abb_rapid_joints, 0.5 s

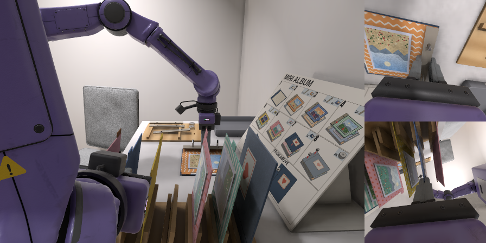R joints 143 31 -32 126 -148 86 -7, 337 -256 163, 21 92 -33, -94 28 17, 1. L joints 105 -6 12 57 2 -57 16, 615 134 22, 0 0 -100, 30 96 0, 23. Torso joints 770. Base. Camera 342 -581 348, 25 92 -30, 97 -26 0
T_ROB_R: MoveAbsJ [143.0,31.1,-31.5,126.4,-147.6,85.7,-6.9], vmax, fine, tool0;
T_ROB_R: g_MoveTo 1.0;
T_ROB_L: MoveAbsJ [104.7,-6.1,11.8,56.8,1.9,-56.9,15.6], vmax, fine, tool0;
T_ROB_L: g_MoveTo 23.0;
Set_torso [769.5];
Set_base [0.0,0.0,0.0];

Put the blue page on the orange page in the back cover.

T_ROB_R: MoveAbsJ [143.0,31.2,-31.5,126.4,-147.5,85.6,-7.0], vmax, fine, tool0;
T_ROB_R: g_MoveTo 0.0;
T_ROB_L: MoveAbsJ [103.8,-6.2,11.7,56.2,1.8,-56.7,15.5], vmax, fine, tool0;
T_ROB_L: g_MoveTo 37.0;
